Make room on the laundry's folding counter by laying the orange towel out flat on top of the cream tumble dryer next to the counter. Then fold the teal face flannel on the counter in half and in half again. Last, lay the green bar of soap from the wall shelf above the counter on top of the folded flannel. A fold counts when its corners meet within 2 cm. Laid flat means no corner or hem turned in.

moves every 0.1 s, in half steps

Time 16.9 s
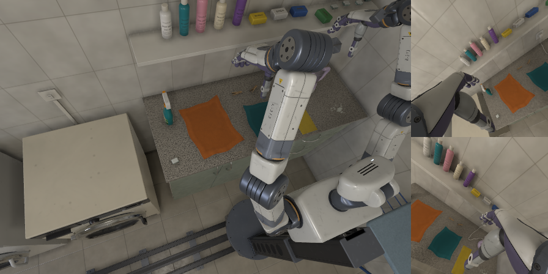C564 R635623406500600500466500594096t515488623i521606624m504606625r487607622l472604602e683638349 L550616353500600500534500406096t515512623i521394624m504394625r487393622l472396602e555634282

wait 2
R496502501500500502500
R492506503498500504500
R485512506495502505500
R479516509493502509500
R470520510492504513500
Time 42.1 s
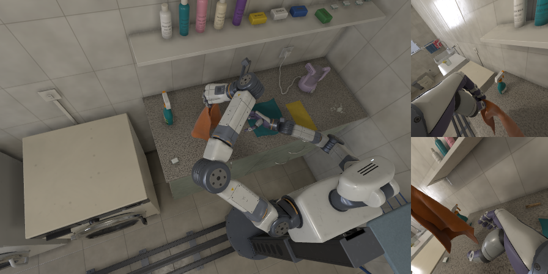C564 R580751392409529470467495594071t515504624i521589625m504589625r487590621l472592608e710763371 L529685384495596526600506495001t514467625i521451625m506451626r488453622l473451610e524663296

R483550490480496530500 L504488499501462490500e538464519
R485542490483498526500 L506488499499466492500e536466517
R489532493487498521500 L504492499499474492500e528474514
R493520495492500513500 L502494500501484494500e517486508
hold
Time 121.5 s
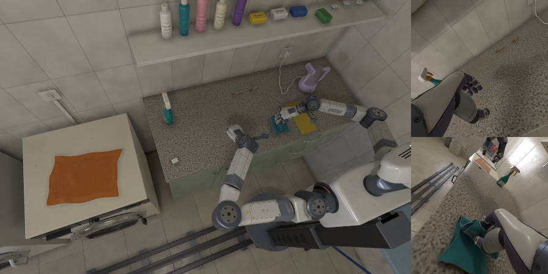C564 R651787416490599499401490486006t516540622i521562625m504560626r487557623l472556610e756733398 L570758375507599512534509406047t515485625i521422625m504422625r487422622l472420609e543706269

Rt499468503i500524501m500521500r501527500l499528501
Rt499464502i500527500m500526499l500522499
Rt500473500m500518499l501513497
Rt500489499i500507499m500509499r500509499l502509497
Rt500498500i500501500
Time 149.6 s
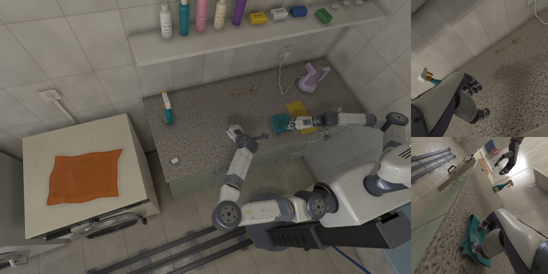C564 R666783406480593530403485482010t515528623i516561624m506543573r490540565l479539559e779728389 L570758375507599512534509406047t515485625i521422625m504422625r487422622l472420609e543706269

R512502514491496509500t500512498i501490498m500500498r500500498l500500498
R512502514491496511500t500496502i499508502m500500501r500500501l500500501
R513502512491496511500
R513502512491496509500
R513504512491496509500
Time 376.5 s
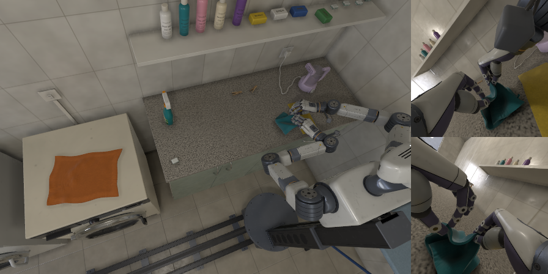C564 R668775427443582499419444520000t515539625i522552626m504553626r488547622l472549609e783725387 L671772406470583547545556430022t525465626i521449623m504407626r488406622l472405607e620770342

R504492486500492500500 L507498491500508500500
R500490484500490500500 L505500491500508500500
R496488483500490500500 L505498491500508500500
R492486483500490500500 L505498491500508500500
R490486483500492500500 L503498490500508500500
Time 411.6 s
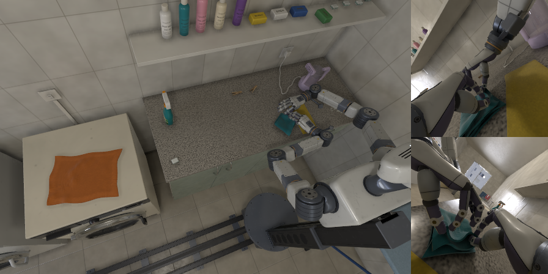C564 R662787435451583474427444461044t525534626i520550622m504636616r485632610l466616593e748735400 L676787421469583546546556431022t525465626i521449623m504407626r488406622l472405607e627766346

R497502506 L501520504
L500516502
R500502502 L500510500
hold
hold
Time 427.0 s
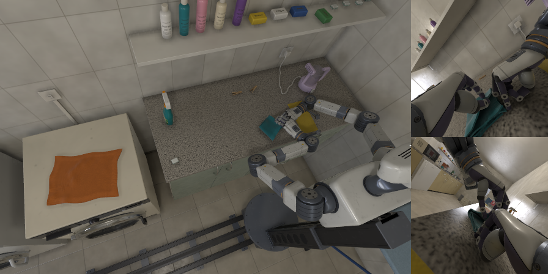C564 R660796416452581467433442455000t521544580i517548625m506543575r490540566l478539560e753741397 L651782410469583546546556431022t525465626i521449623m504407626r488406622l472405607e600768339

L514526514
L509526509
L503526504
L502524502
L502516500
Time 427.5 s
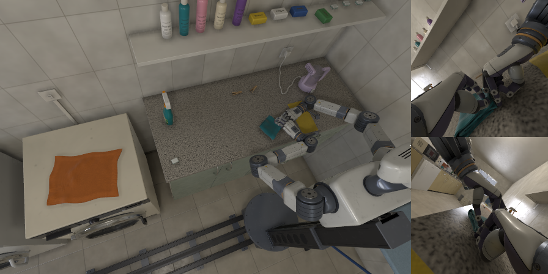C564 R660796416452581467433442455000t521544580i517548625m506543575r490540566l478539560e753741397 L652788412469583546546556431022t525465626i521449623m504407626r488406622l472405607e603769338

hold
hold
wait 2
R505498507
R508496515
R509488525
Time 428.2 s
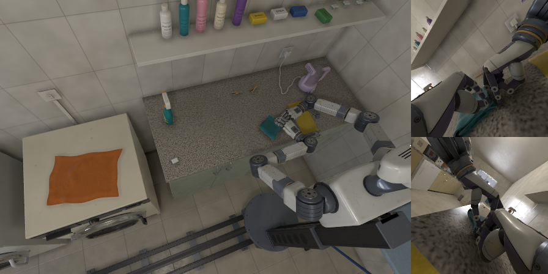C564 R661796418452581467433442455000t521544580i517548625m506543575r490540566l478539560e752740397 L652789412469583546546556431022t525465626i521449623m504407626r488406622l472405607e603769338

R506482531
R501472536
R497468538
R493468535
R494472531
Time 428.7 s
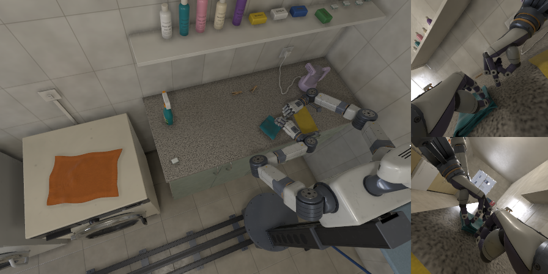C564 R661789427452581467433442455000t521544580i517548625m506543575r490540566l478539560e748738399 L652789412469583546546556431022t525465626i521449623m504407626r488406622l472405607e603769338

R497482520
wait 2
R500500500
hold
Li500493501
Li499493501
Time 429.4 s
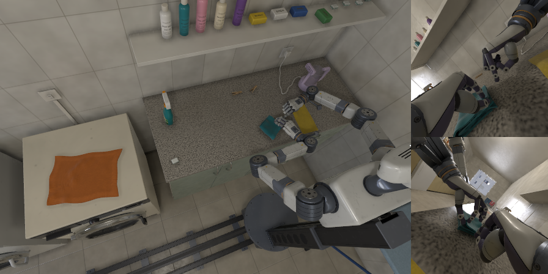C564 R661787428452581467433442455000t521544580i517548625m506543575r490540566l478539560e746737400 L652789412469583546546556431022t525464625i521446623m504407626r488406622l472405607e603769338

Li499488503
Li500487504
Li500487503
Li500489501
Li500492500
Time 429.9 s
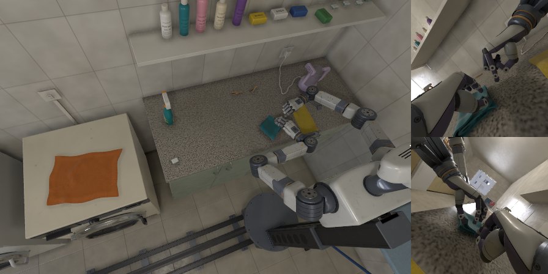C564 R661787428452581467433442455000t521544580i517548625m506543575r490540566l478539560e746737400 L652789412469583546546556431030t525462625i520428627m504407626r488406622l472405607e603769338

Li500491500
Li501490500
Li501490500
Li501491499
Li500491499
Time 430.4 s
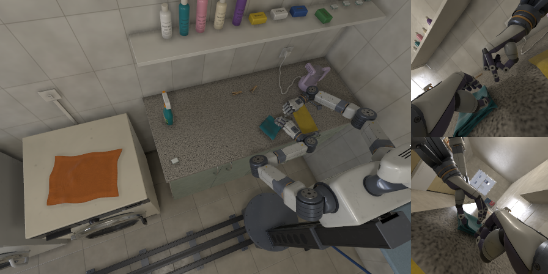C564 R661787428452581467433442455000t521544580i517548625m506543575r490540566l478539560e746737400 L652789412469583546546556431036t525462625i521414627m504407626r488406622l472405607e603769338

Li500492498
hold
L509498493
L520496486
L527494479
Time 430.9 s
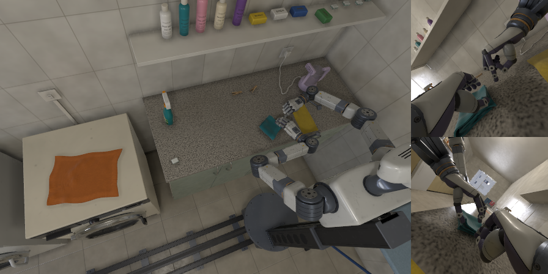C564 R660787428452581467433442455000t521544580i517548625m506543575r490540566l478539560e746737400 L655788410469583546546556431040t525462625i521407625m504407626r488406622l472405607e604770338

L527490477
L521482477
L517474476
L510478485
hold
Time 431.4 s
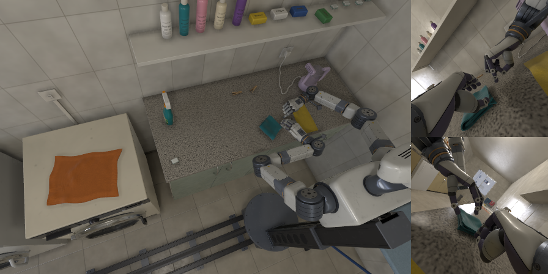C564 R661787428452581467433442455000t521544580i517548625m506543575r490540566l478539560e746737400 L659784405469583547546556431040t525462625i521407625m504407626r488406622l472405607e607770339

L498498500
hold
hold
L490502515
L480504530
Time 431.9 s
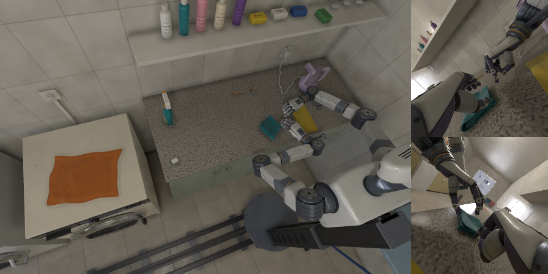C564 R661787428452581467433442455000t521544580i517548625m506543575r490540566l478539560e746737400 L658784407469583546546556431040t525462625i521407625m504407626r488406622l472405607e607770339

L475510535
L478518529
L488524519
R500500500 L493528509
L500528502
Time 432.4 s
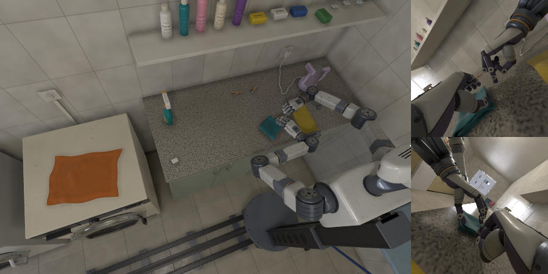C564 R661787428452581467433442455000t521544580i517548625m506543575r490540566l478539560e746737400 L654789412469583546546556431040t525462625i521407625m504407626r488406622l472405607e605770338

L500526500
L500516500
hold
L500502500
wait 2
L500486500
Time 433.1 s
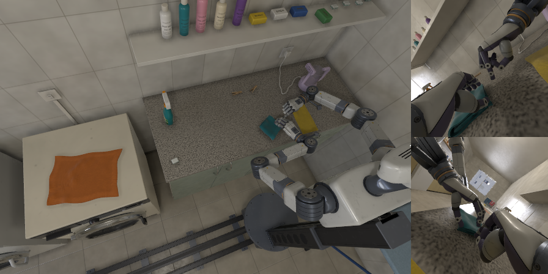C564 R660787428452581467433442455000t521544580i517548625m506543575r490540566l478539560e746737400 L654792412469583546546556431039t525461625i521407625m504407626r488406622l472405607e605771337

L500470498
L499456496
L497452492
L494452487e489484511
L494456485e489486511
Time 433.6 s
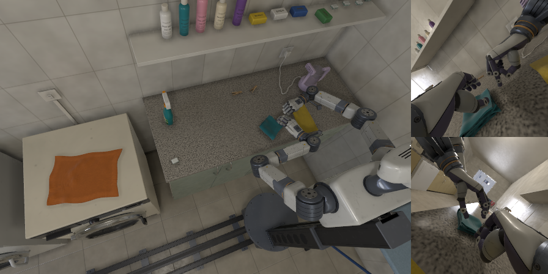C564 R661787428452581467433442455000t521544580i517548625m506543575r490540566l478539560e746737400 L654782411469583547546556431039t525462625i521407625m504407626r488406622l472405607e604769338

L495472489e493490507
hold
hold
hold
L479484487
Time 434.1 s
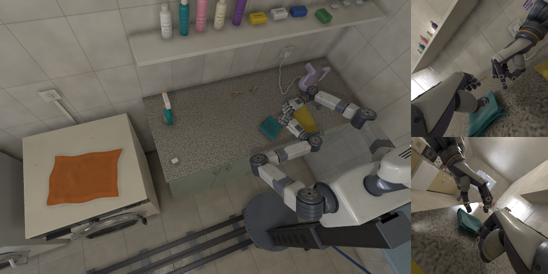C564 R661787428452581467433442455000t521544580i517548625m506543575r490540566l478539560e746737400 L653779409469583546546556431039t525462625i521407625m504407626r488406622l472405607e603768339

L455466472
L425454454
L408458444e424508446
L399468439e430530414
L399476441e443544396
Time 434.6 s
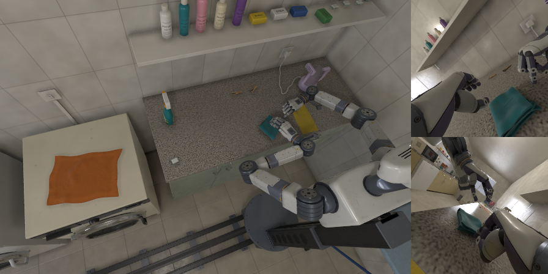C564 R660787428452581467433442455000t521544580i517548625m506543575r490540566l478539560e746737399 L634770398469583546546556431039t525462625i521407625m504407626r488406622l472405607e589769330

L410484448e459542398
L430488461e468526421
L462494479
L485496492
hold
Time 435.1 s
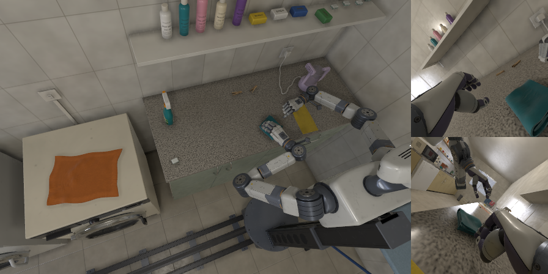C564 R660787428452581467433442455000t521544580i517548625m506543575r490540566l478539560e746737400 L622768391469583547546556431039t525462625i521407625m504407626r488406622l472405607e582775314

hold
hold
hold
hold
R500494500e498490502 L500494500e502494500
R500482500e498478502 L500482500e502482500
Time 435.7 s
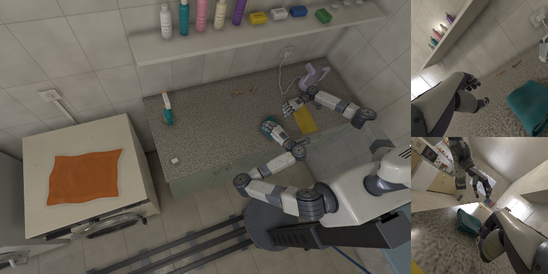C564 R660787428452581467433442455000t521544580i517548625m506543575r490540566l478539560e746736400 L622767391469583546546556431039t525462625i521407625m504407626r488406622l472405607e582775314

R500466500e498464500 L500468500e500468498
R500456500e500456500 L500456500e500456500
R500446500e504450501 L500446500e501452504
R500444500e504450501 L500442500e501452506
R500448500e504452501 L500448500e501454504
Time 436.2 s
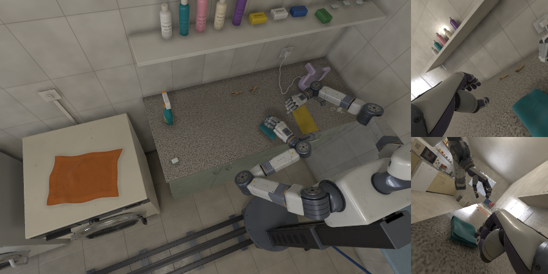C564 R660775428452581467433442455000t521544580i517548625m506543575r490540566l478539560e746726400 L622755391469583547546556431039t525462625i521407625m504407626r488406622l472405607e582765315

R502454500e502454500 L500454500e502456502
R500458500e500456500 L500458500e500456500
R500454500e500456500 L500456500e500454500
R500454500e500454500 L500454500e500454500
R500456500e500456500 L500456500e500454498
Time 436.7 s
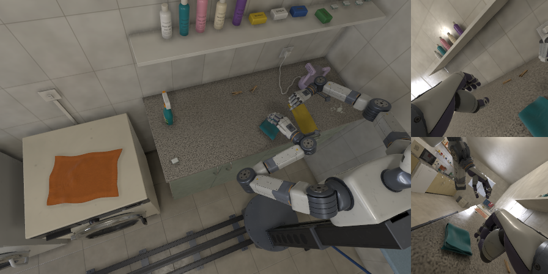C564 R660764429452581467433442455000t521544580i517548625m506543575r490540566l478539560e747715400 L622744391469583547546556431039t525462625i521407625m504407626r488406622l472405607e582754315

R500458500e500456500 L500456500e500454498
R500456500e498454500 L500458500e500454498
R500454500e500452500 L500454500e500454500
R500454500e500454500 L500454500e500454500
R500454500e500456500 L500454500e500454500
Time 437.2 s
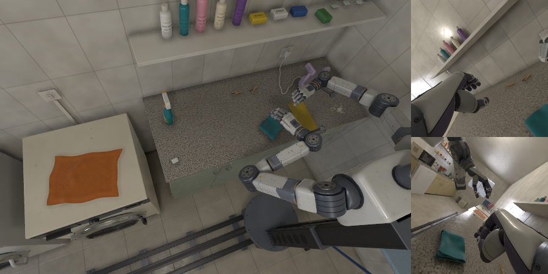C564 R660753429452581467433442455000t521544580i517548625m506543575r490540566l478539560e746704400 L622734391469583546546556431039t525462625i521407625m504407626r488406622l472405607e582744315

R500454500e500456500 L500456500e500454500
R500460500e498458500 L500460500e501456496
R500472500e494464499 L500470500e499460492
R500486500e496478499 Le499474494
hold
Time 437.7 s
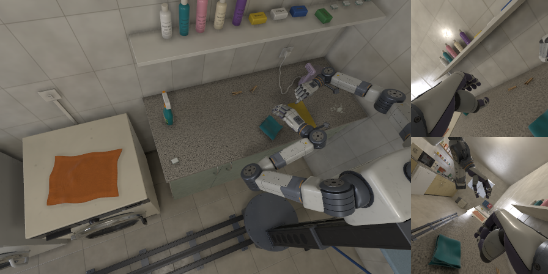C564 R661746429452581467433442455000t521544580i517548625m506543575r490540566l478539560e746695400 L623727391469583546546556431039t525462625i521407625m504407626r488406622l472405607e582734314

hold
hold
hold
hold
B500500502
B500500511
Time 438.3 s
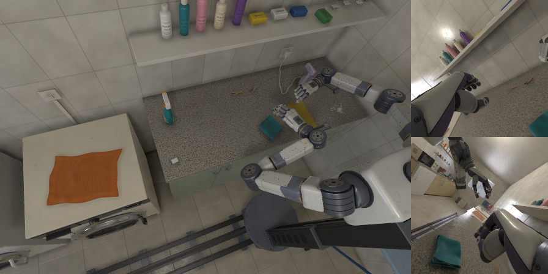C564 R660746429452581467433442455000t521544580i517548625m506543575r490540566l478539560e746695400 L622727391469583546546556431039t525462625i521407625m504407626r488406622l472405607e582734314

B500500525
B500500540
B500500553
B500500564
R498498498 B500500570
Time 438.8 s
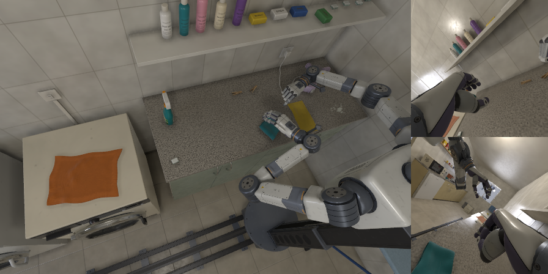C564 R639746423457581460440442445000t521544580i517548625m506543575r490540566l478539560e727695407 L607727380462583541556556439039t525462625i521407625m504407626r488406622l472405607e579734298

B500500575
B500500576
B500500574
B500500568
R500500500 B500500559
